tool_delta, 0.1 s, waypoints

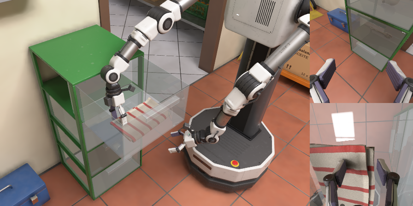R -122 893 918, 15 96 -23, -67 27 70, 62. L 122 1082 957, -88 45 13, 15 0 99, 96. Camera 1580, 3 65 76, 100 -4 0

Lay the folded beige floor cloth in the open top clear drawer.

R500497503500501500493 L500500500501499499500
